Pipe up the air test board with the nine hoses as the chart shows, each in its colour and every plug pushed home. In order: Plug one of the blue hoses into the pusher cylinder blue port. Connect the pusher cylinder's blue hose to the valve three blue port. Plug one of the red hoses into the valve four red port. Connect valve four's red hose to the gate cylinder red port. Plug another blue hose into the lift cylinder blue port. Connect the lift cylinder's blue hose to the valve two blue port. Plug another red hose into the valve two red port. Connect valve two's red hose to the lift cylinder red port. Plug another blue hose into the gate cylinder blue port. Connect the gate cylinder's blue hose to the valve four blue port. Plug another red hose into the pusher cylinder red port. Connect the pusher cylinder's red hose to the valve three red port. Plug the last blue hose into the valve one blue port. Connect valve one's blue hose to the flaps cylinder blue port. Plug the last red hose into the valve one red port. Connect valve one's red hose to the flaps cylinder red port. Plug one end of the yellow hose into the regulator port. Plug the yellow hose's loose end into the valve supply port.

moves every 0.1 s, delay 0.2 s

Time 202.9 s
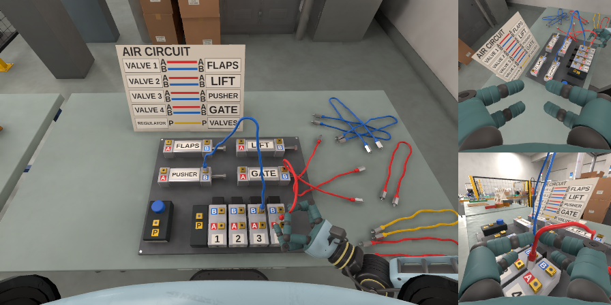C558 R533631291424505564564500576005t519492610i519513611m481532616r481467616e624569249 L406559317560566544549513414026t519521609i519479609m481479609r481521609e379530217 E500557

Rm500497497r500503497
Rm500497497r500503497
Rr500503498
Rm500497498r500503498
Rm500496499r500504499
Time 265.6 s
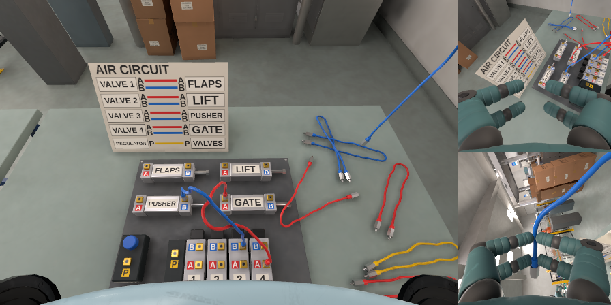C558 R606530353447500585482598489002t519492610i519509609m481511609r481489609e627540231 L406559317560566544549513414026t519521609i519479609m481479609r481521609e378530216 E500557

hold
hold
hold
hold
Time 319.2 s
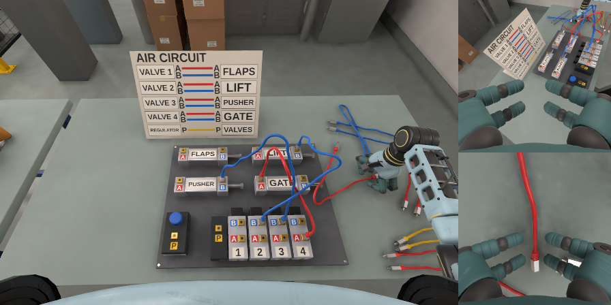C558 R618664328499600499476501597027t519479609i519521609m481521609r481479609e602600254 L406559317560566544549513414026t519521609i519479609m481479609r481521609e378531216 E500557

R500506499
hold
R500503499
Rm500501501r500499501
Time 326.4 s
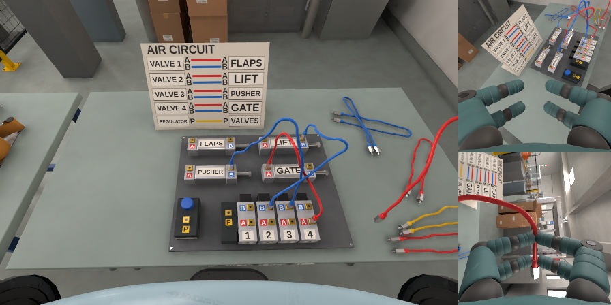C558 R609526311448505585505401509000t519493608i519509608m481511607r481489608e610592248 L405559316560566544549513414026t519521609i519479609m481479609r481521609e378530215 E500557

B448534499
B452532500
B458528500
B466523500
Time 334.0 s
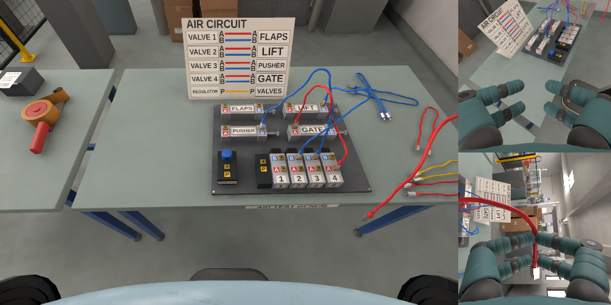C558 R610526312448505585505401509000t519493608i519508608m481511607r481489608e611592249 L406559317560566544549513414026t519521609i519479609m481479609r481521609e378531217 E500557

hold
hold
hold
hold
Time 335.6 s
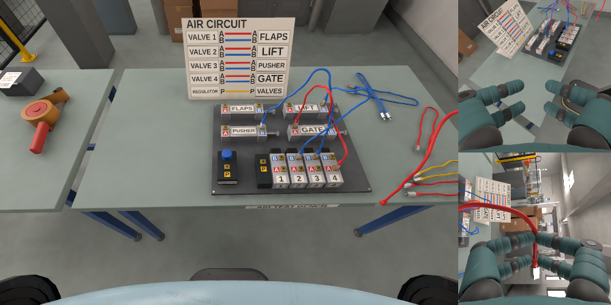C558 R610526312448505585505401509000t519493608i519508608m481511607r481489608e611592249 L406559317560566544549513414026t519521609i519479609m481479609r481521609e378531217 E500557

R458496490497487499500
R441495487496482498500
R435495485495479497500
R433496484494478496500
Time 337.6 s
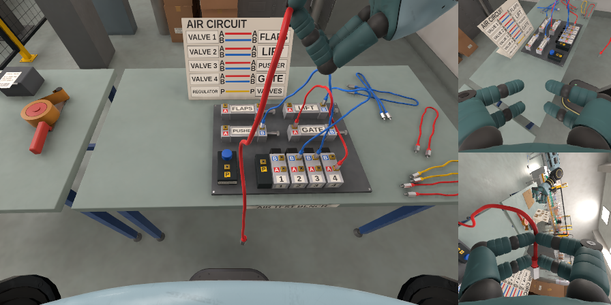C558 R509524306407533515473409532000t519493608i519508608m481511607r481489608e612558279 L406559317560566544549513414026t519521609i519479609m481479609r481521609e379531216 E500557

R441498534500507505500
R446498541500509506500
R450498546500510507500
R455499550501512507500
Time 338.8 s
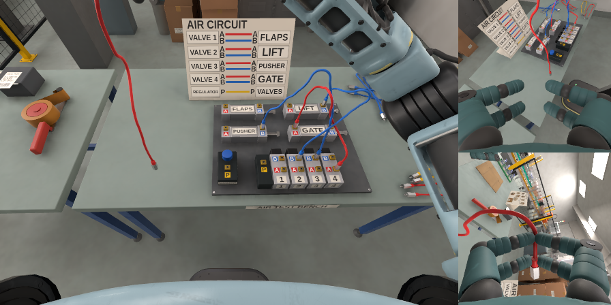C558 R461525355411514543503407536000t519493609i519508608m481511607r481489608e572555304 L406560317560566544549513414026t519521609i519479609m481479609r481521609e379531216 E500557

R516547539498512511500
R522556520495508512500
R526559503494506512500
R531557487493503513500
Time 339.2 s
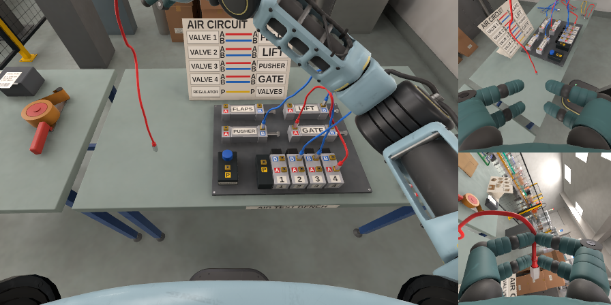C558 R462535374418503557520408534000t519493609i519508608m481511607r481489608e567564303 L406560316560566544549513414026t519521609i519479609m481479609r481521609e379530216 E500557

R534554476492502513500
R538549469492502514500
R540545465492502513500
R542542462492503513500
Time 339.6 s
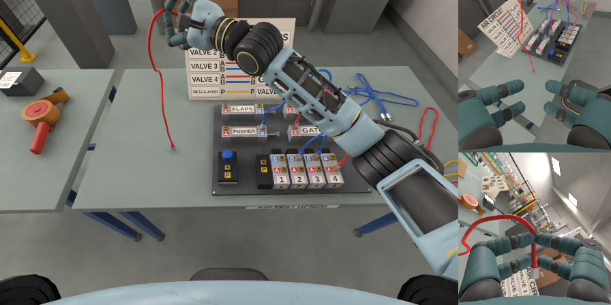C558 R472555372421496561535416540000t519493609i519508608m481511607r481489608e573584294 L406560316560566544549513414026t519521609i519479609m481479609r481521609e379531215 E500557

R542540461492503512500
R543538460492504512500
R544536460492505511500
R545535460491506511500
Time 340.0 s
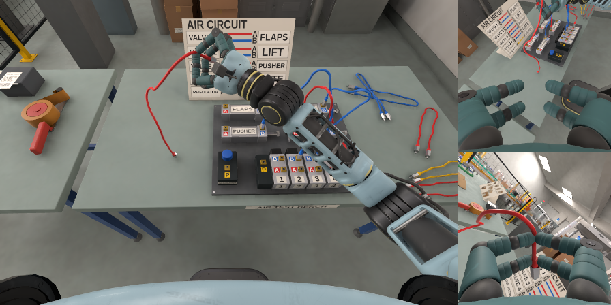C558 R486570360424490564549426547000t519493609i519508608m481511607r481489608e582601276 L406560317561566544549513414026t519521609i519479609m481479609r481521609e379531216 E500557

R545534460491507512500
R546533460490509512500
R547532460490510513500
R549532461489512514500
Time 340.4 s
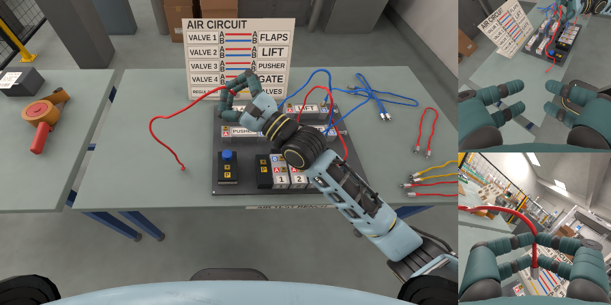C558 R501583346430487570561439550000t519493609i519508608m481511607r481489608e589609253 L406560317561566544549513414026t519521609i519479609m481479609r481521609e379531216 E500557

R550533464488513515500
R552534468488515515500
R553535472488517515500
R554538477487519515500
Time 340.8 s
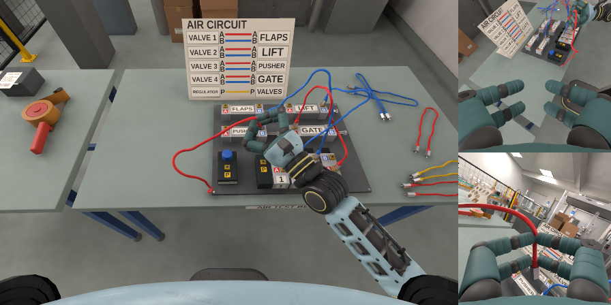C558 R517594333441487580576456548000t519493608i519508608m481511607r481489608e592608226 L406560317561566544549513414026t519521609i519479609m481479609r481521609e379531217 E500557

R555540482487520514500
R555542486487520513500e475490458
R554544488488521513500e472493466
R552547489488521512500e470496472
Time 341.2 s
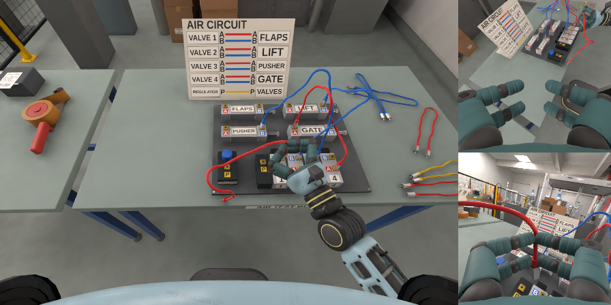C558 R536607325461491591590477537000t519493608i519508608m481511607r481489608e589602206 L406560317561566544549513414026t519521609i519479609m481479609r481521609e379531217 E500557

R547548493488520511500
R533543510491515508500
R518534530494510505500
R506520542
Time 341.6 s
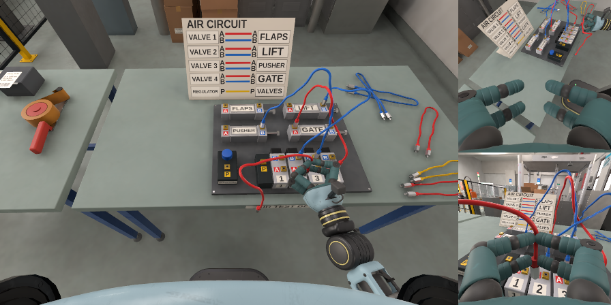C558 R554622321483500599598494517000t519493608i519508608m481511607r481489608e581600196 L406559317560566544549513414026t519521609i519479609m481479609r481521609e379531217 E500557

R500510541
R498503528
hold
R500499504
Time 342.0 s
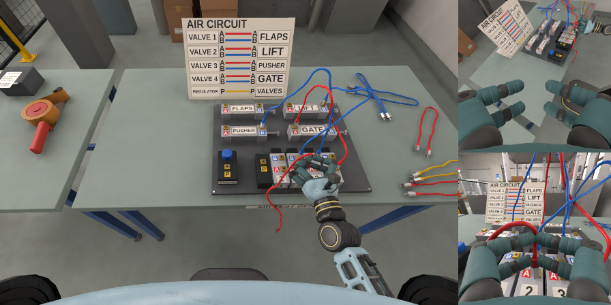C558 R558631332491504600600499509000t519493608i519508608m481511607r481489608e574608205 L406559317560566544549513414026t519521609i519479609m481479609r481521609e379531217 E500557

hold
hold
hold
hold
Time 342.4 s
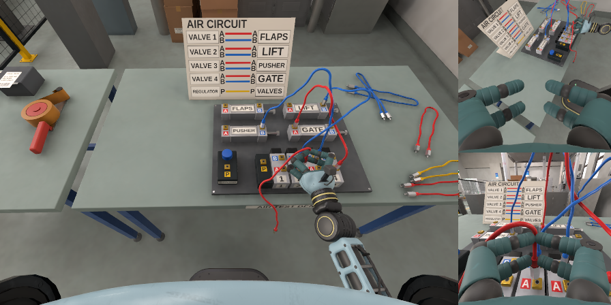C558 R558631336491505600600499509000t519493608i519508608m481511607r481489608e572610208 L406559317560566544549513414026t519521609i519479609m481479609r481521609e379531217 E500557

hold
R502500500
hold
R502501500
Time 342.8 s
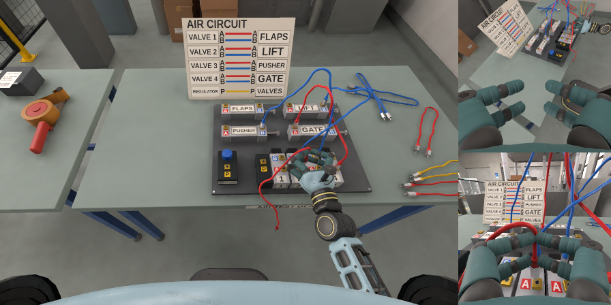C558 R558631336491505600600499509000t519493608i519508608m481511607r481489608e572610207 L406559317560566544549513414026t519521609i519479609m481479609r481521609e379531217 E500557

hold
hold
hold
hold
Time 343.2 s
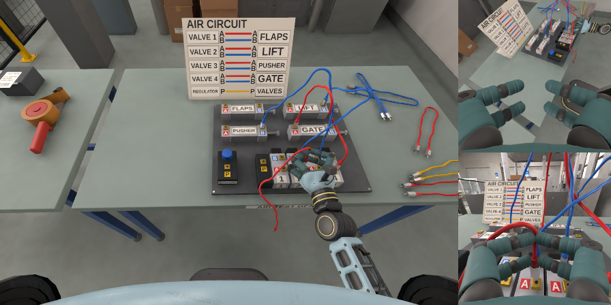C558 R558631336491505599600499509000t519493608i519508608m481511607r481489608e573610208 L406559317560566544549513414026t519521609i519479609m481479609r481521609e379531217 E500557

hold
hold
hold
hold
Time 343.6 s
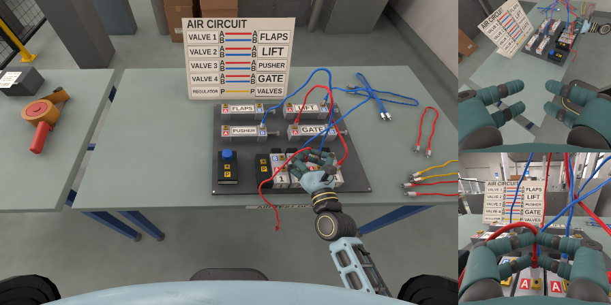C558 R558631336491505599600499509000t519493608i519508608m481511607r481489608e573610208 L406559317560566544549513414026t519521609i519479609m481479609r481521609e379531217 E500557

hold
hold
hold
hold
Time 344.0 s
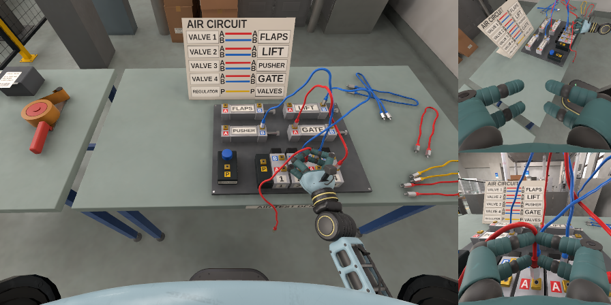C558 R558631336491505600600499509000t519493608i519508608m481511607r481489608e573610208 L406559317560566544549513414026t519521609i519479609m481479609r481521609e379531217 E500557

hold
hold
hold
hold
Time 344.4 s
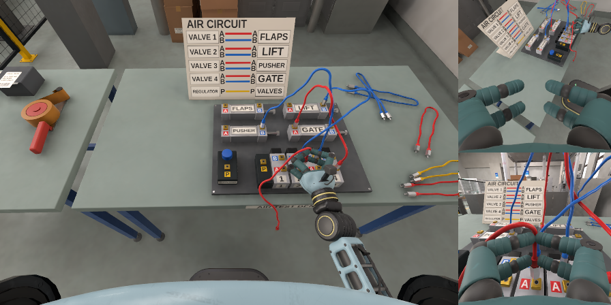C558 R558631336491505600600499509000t519493608i519508608m481511607r481489608e573610208 L406559317560566544549513414026t519521609i519479609m481479609r481521609e379531217 E500557

hold
hold
hold
hold
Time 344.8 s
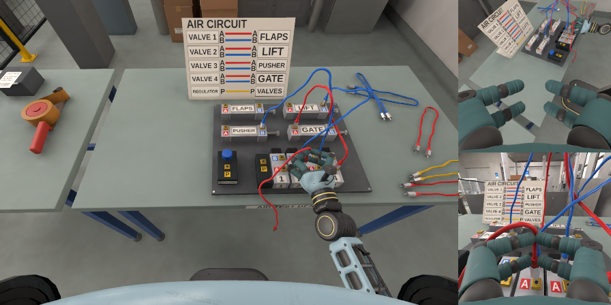C558 R558631336491505600600499509000t519493608i519508608m481511607r481489608e573610208 L406559317560566544549513414026t519521609i519479609m481479609r481521609e379531217 E500557

hold
hold
hold
hold
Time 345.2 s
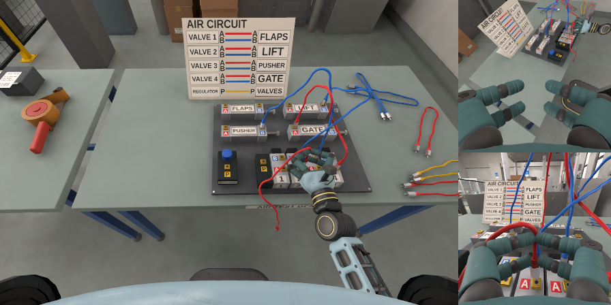C558 R558631336491505600600499509000t519493608i519508608m481511607r481489608e573610208 L406559317560566544549513414026t519521609i519479609m481479609r481521609e379531217 E500557

hold
hold
hold
hold
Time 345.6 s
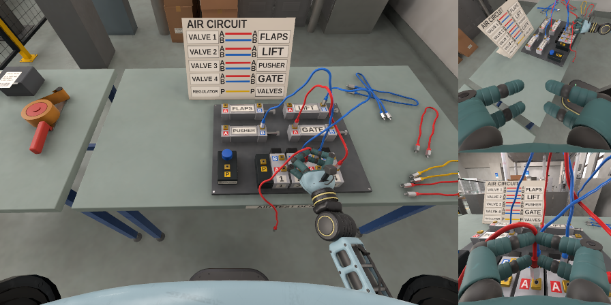C558 R558631336491505600600499509000t519493608i519508608m481511607r481489608e573610208 L406559317560566544549513414026t519521609i519479609m481479609r481521609e379531217 E500557

hold
hold
hold
hold
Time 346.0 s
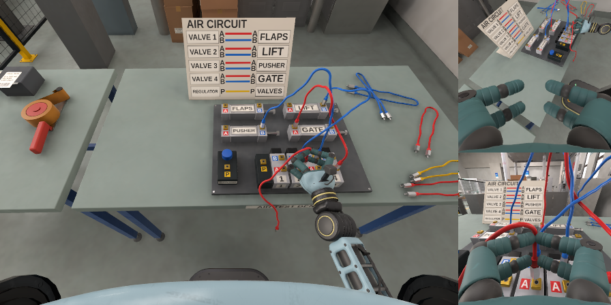C558 R558631336491505600600499509000t519493608i519508608m481511607r481489608e573610208 L406559317560566544549513414026t519521609i519479609m481479609r481521609e379531217 E500557

hold
hold
hold
hold
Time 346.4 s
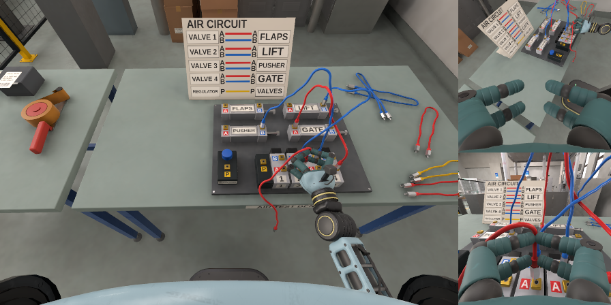C558 R558631336491505600600499509000t519493608i519508608m481511607r481489608e573610208 L406559317560566544549513414026t519521609i519479609m481479609r481521609e379531217 E500557

hold
hold
hold
hold
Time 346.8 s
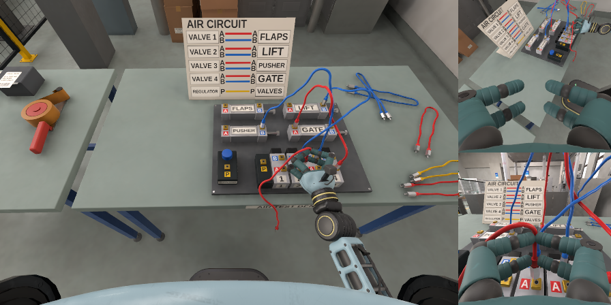C558 R558631336491505600600499509000t519493608i519508608m481511607r481489608e573610208 L406559317560566544549513414026t519521609i519479609m481479609r481521609e379531217 E500557

hold
hold
R502502500500500501500
R502505501
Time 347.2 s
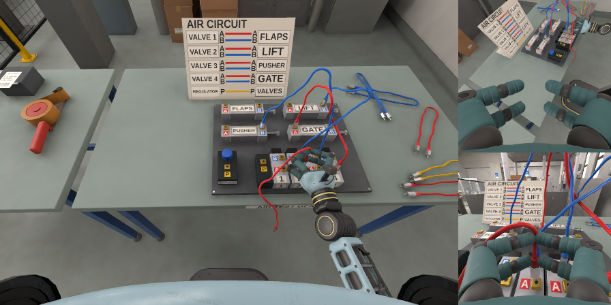C558 R558631336491505600600499509000t519493608i519508608m481511607r481489608e573610208 L406559317560566544549513414026t519521609i519479609m481479609r481521609e379531217 E500557

R503507502500500502500
R503508502
R502507501
R501506500499500501500
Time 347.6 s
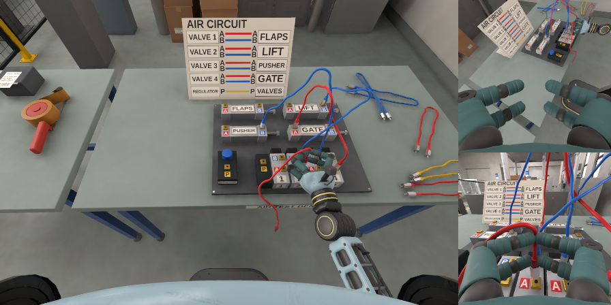C558 R558632337491505600600500509000t519493608i519508608m481511607r481489608e574610209 L406559317560566544549513414026t519521609i519479609m481479609r481521609e379531217 E500557

R501505500
R501505499
hold
hold
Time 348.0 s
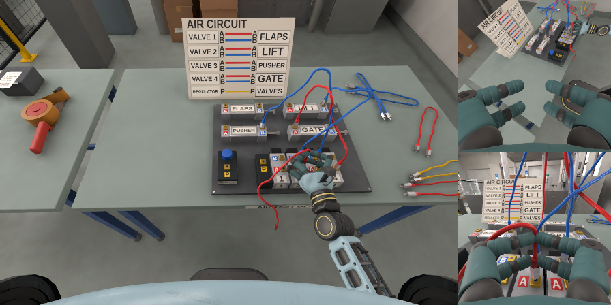C558 R558635337491505599600502509000t519493608i519508608m481511607r481489608e575610210 L406559317560566544549513414026t519521609i519479609m481479609r481521609e379531217 E500557

R501502500
hold
hold
hold
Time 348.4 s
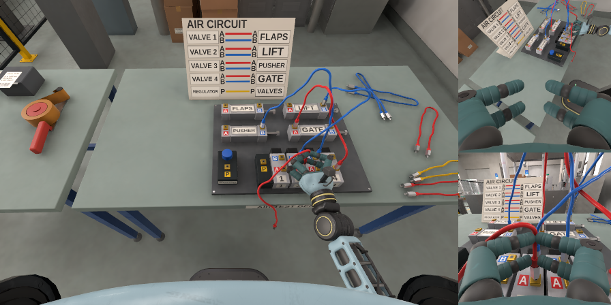C558 R559635337491505599600502509000t519493608i519508608m481511607r481489608e575610210 L406559317560566544549513414026t519521609i519479609m481479609r481521609e379531217 E500557

hold
hold
hold
hold
